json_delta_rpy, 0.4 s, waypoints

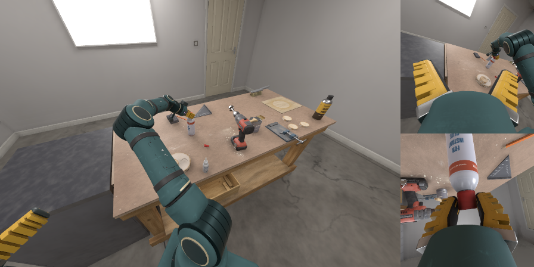R 358 -767 1078, -41 -63 -66, 84 -55 0, 32. L 435 -38 1239, 47 -88 -7, -85 -47 25, 87. Camera 38 -79 1555, 26 -72 -65, -94 -34 0

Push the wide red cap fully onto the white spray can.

{"right": {"position": {"x": 0.0, "y": -0.3, "z": -1.0}, "rotation": {"roll": 0.1, "pitch": 0.0, "yaw": -0.2}, "grip": 0.68}, "left": {"position": {"x": 0.3, "y": -0.8, "z": 0.2}}}
